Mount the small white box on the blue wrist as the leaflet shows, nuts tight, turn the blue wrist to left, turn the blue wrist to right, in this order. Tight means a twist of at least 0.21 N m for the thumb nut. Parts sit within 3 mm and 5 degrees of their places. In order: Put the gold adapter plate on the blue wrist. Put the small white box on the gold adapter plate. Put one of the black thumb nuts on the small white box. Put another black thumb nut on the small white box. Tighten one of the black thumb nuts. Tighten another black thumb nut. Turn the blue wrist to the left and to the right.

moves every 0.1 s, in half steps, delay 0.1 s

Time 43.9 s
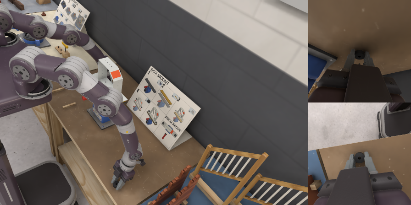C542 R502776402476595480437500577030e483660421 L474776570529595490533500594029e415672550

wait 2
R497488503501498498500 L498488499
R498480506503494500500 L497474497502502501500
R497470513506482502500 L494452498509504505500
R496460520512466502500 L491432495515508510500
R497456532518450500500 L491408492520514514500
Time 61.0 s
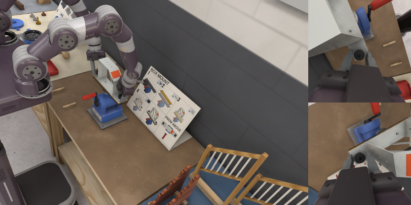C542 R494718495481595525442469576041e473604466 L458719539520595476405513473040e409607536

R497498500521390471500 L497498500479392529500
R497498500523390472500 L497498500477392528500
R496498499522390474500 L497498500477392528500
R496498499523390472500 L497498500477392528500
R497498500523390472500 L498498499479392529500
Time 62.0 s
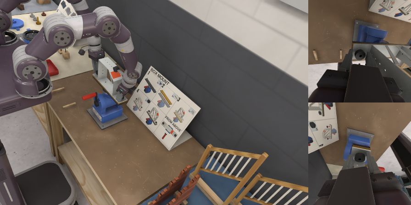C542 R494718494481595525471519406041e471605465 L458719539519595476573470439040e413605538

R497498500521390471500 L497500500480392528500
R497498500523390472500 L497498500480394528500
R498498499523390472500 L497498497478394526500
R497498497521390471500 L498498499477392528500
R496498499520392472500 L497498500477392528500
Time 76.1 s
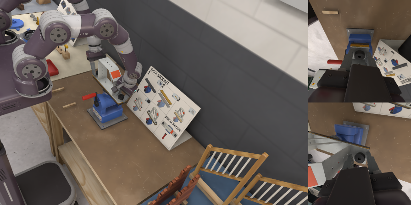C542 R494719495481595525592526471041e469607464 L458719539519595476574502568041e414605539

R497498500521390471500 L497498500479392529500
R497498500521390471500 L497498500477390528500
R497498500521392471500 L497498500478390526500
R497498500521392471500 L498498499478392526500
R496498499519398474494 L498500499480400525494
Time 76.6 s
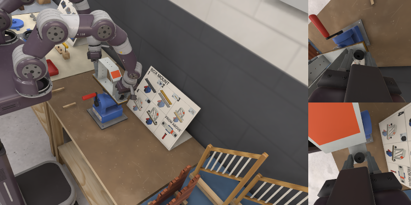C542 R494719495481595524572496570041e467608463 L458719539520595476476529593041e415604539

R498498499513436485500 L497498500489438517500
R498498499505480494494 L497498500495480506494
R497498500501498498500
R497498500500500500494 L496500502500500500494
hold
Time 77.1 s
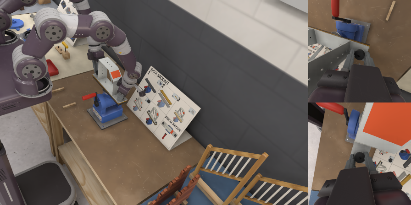C542 R494719495481595524538484591030e466609463 L458719539520595475440532574032e415604540

hold
hold
R497498500492540509500 L497500500510546488500
R497498500483580520500 L497500500520594475500
R497498500481592523500 L494500501523610472500
R497498500481592523500 L494500501521610471500
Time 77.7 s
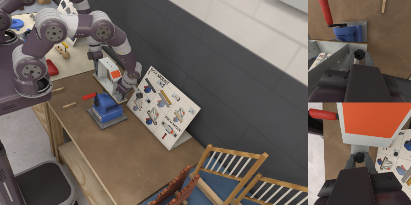C542 R494718494481595524571496570030e467608463 L458719539520595476482528594031e415604539

R497498500481592523504 L494500501521610471500
R497498500482590524500 L496498502523608472500
R497496500481590526504 L496498502523608472504
R499496502481592526500 L496498502523610472500
R499496502482592524504 L496498502521610471504
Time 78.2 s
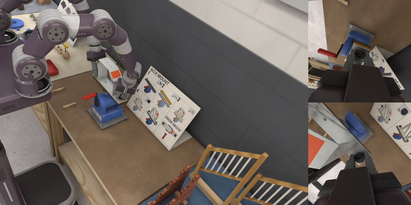C542 R494719494482595524597521489031e469607464 L458719539519595476578500563029e413605539

R499496502482592524500 L497498500521610471500
R499496502482592524500 L497496500523608469500
R499498502484592523500 L496496499523608469504
R499498502484592523500 L494496501521608471500
R500498500481592523500 L494498501521610471500
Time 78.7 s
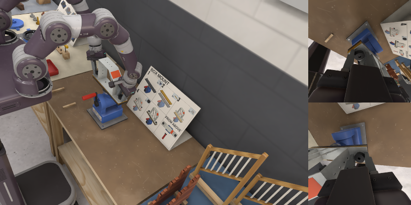C542 R494719495481595525546531417031e470606464 L458719539519595477589473463031e412606538

R500498500481592523500 L494498501521610471504
R500498500482592522500 L494498501521608471500
R500498500481592523500 L494498501523608472500
R498496499481592523500 L494498501524608473500
R497496500479592522500 L493498502524608473500
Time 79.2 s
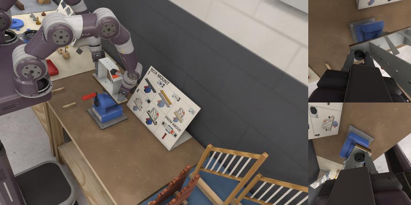C542 R494719495480595525458515410031e471605465 L458719539520595476503475403031e409608536

R497496500481592523500 L495498503523610472500
R497498500482592522504 L496498502523608472500
R497498500481592523500 L496500502523608472500
R497498500480592525500 L496500502523608472504
R497498500482586524511e503502503 L496498502522602474511e496504499
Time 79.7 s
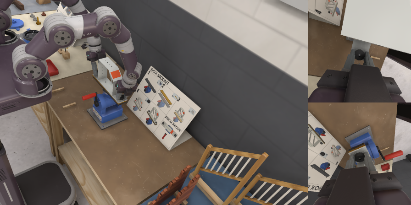C542 R494719494482595524404488476030e472604465 L458719539519595476414505449030e406611535

R499496502490554515500 L497498500512564482500
hold
R496500499500504500500 L497498500501502498500
hold
hold
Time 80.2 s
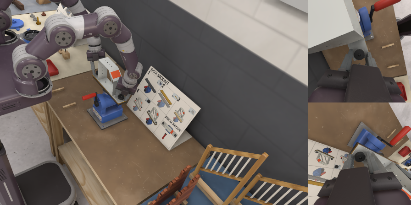C542 R494719495481595525403479509041e472605465 L458719540520595476402517486040e406611535

hold
R497498500506466492500 L497498500494466508500
R497498500514432483500 L496498499486432517500
R496498499515420479500 L496498499483422520500
R497496500515420479500 L497498500485422521500
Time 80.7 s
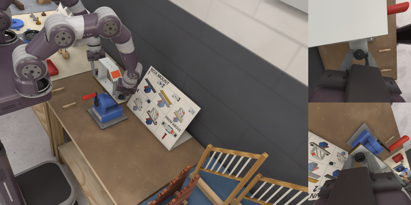C542 R494719495481595525404487476041e472605465 L458719539520595476412507454040e407610536

R497498500517420480500 L497498500485420521500
R498498499515426481460e504500501 L497498500485426519460e504498501
R498498499509456489500 L498498499491456511500
R497498500504486495500 L498498499497486503500
R497498500501498498500
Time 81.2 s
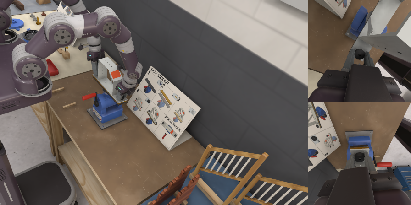C542 R494719495481595524433505426029e472605465 L458719539519595477452489413030e408609536

hold
hold
R498498499496522505500 L497500500505528494500
R498498499491544511500 L497500500510554485500
R497498500489554514500 L497500500512564482500
R497498500489552514500 L498498499514562483500
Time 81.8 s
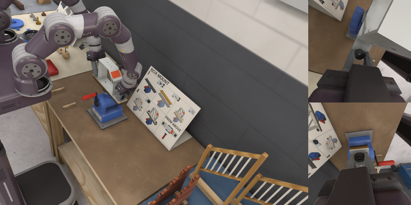C542 R494719495481595525419499441030e472605465 L458719540520595476431496428030e407610536

R497498500494534508500 L498498499509540489500
R498498499497514503500
hold
hold
L496500499506530492500
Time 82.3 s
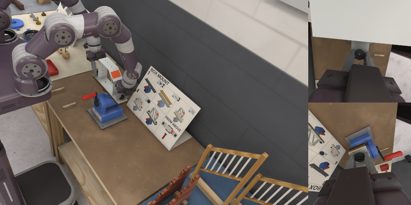C542 R494719495482595525410494457031e472604465 L458719539520595476417504445031e406610535

L496500499511554486500
L497498497508540491500
hold
hold
L495498496501502498510
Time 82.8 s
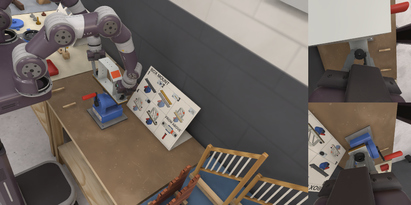C542 R494719495482595525410494458031e472604465 L458719540519595476406511468031e406611535

L495498496501502498508
L498498499500496500500
L498498499495474506500
L498498499490450512500
L498498499487440515500
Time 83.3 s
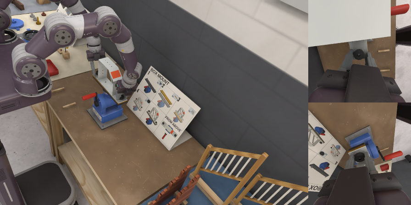C542 R494719495482595525410494458031e472604465 L458719539520595477411508456039e406610535

L498498499489442514461
L497498500492464509500
hold
hold
L496498499500504500500
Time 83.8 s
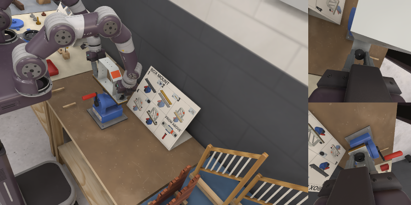C542 R494719495482595525410493458031e472604465 L458719539520595476430497428029e407609535

L496498499504520495500
L496498499508540491500
L497498497510550488500
L497498497510550488500
L495498496506532492500
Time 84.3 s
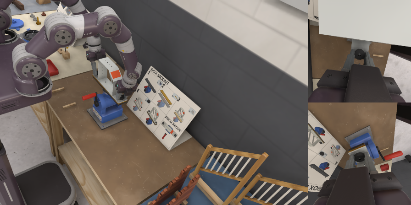C542 R494719495482595525410493458031e472604465 L458719540520595476414505449031e406610535

L495498496504514495500
hold
hold
R497498500500500500515 L495498496500504500515
hold
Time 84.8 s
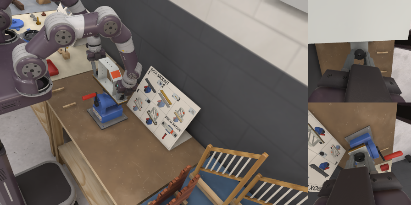C542 R494719495482595525410493458033e472604465 L458719540520595477410508457031e406610535

hold
hold
R498496499
R500490497 L496492502
R497482495500498500514 L493484505
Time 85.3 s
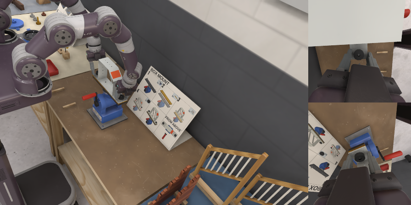C542 R494718494481595524410493458046e472604465 L458719539519595476409508459046e406610535

R488472483499488502500 L485476511
R477464471497474500500 L478470518
R456462459497454500500 L466466526
R438464452496436499500 L454462534
R425474456497424497500 L444464542
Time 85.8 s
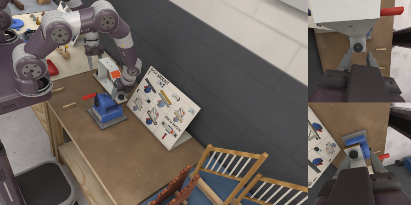C542 R488710487476596517424493436060e467595462 L452712544519595477409508459046e399603537

R416486467500416497500 L441468547500500500500
R417492491501414496500 L439472549
R420496512502414491500 L441474547
R425500529504416485500 L447476542
R430502541507418482500 L455480533
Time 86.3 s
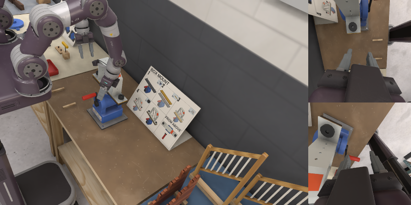C542 R467708484478597498492496400060e454588470 L436703557520595477409509459046e388596542

R438504547511420480500 L467484525500500500500
R446508546512426482500 L479490513
R460514537510440485500 L491494505
R472518528507456488500
R484516516506474492500
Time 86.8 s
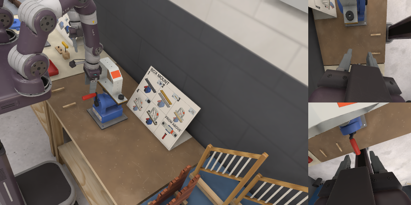C542 R452711496497600498555500417060e440588480 L430701562520595476409509458046e385594543

R492512506505488497500
R496506499
hold
hold
hold
